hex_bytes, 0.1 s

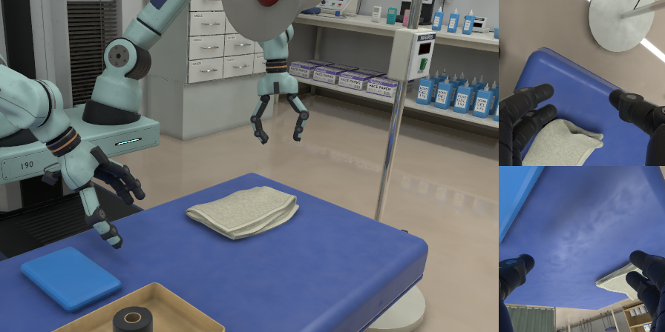R -224 484 935, 53 83 14, 2 -18 98, 124, tips 0 -74 176, 15 72 179, -15 72 178. L 117 434 1385, 13 98 -13, 98 -15 -12, 70, tips 0 47 176, 15 -45 178, -15 -45 178. Camera 569, 2 36 93, 100 -7 0

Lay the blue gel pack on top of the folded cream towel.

83274A7AB8908C98FE2F38008008008008008008008008008008008008008008008B5800800800800800800800800800
